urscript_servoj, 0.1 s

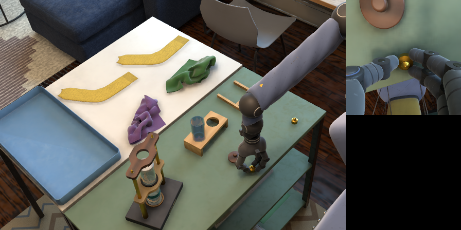R joints 103 31 -124 120 -61 -3 -81, 604 -130 22, 0 0 -100, -24 -97 0, 15, tips 0 -19 176, 15 18 178, -15 19 178. Torso joints 678. Camera -234 614 1576, 60 -31 -73, -56 -82 -11
servoj([1.7934, 0.5373, -2.1649, 2.0917, -1.0645, -0.0532, -1.4217])
rq_move(230)
set_thumb([0.000, -0.019, 0.176])
set_index([0.015, 0.018, 0.178])
set_middle([-0.015, 0.019, 0.178])
set_torso([0.678])

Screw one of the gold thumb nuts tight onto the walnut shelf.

servoj([1.7994, 0.5392, -2.1615, 2.0952, -1.0684, -0.0478, -1.4195])
rq_move(255)
set_thumb([0.000, -0.009, 0.173])
set_index([0.015, 0.012, 0.176])
set_middle([-0.015, 0.011, 0.176])
